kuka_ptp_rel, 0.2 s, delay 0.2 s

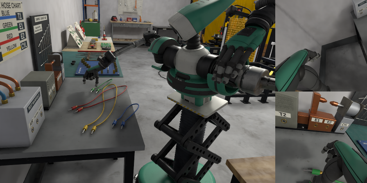R joints 82 122 -88 126 52 -43 88, 381 -543 52, 27 15 -95, 55 -83 3, 50, tips 16 2 124, 15 91 124, 6 44 75, -10 40 66, -21 39 59. L joints 133 92 -63 124 102 -107 34, 338 351 362, 0 0 -100, -100 0 0, 96, tips 15 12 123, 21 -106 124, 4 -106 125, -13 -107 122, -28 -104 102. Torso joints 179. Base. Camera 880 645 520, -56 -74 -38, -81 58 5

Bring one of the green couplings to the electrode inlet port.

R: PTP_REL {A1 -1.58, A2 0.11, A3 0.64, A4 -0.35, A5 2.41, A6 1.52, A7 -5.33}
R: GRIP(24.4)
R: SET_thumb({thumb_x 1.1, thumb_y 4.9, thumb_z -2.0})
R: SET_index({index_x 2.1, index_y -6.8, index_z -1.2})
